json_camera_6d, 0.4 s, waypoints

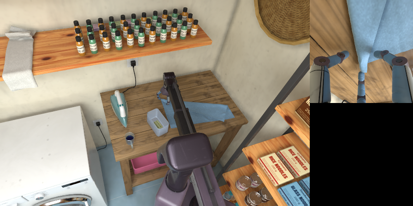R 79 -30 1611, -6 59 80, -66 58 -48, 69, tips 0 -42 147, 36 21 146, -37 21 146. Camera 1250, 4 -64 -77
{"arm": {"position": [0.079, -0.030, 1.611], "rotation": [0.748, 0.561, -0.354, -0.661, 0.577, -0.480], "gripper": 0.069, "thumb": [0.000, -0.042, 0.147], "index": [0.036, 0.021, 0.146], "middle": [-0.037, 0.021, 0.146]}}

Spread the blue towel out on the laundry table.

{"arm": {"position": [0.079, -0.035, 1.605], "rotation": [0.748, 0.562, -0.354, -0.661, 0.577, -0.480], "gripper": 0.066, "thumb": [0.000, -0.042, 0.146], "index": [0.035, 0.020, 0.146], "middle": [-0.036, 0.020, 0.147]}}
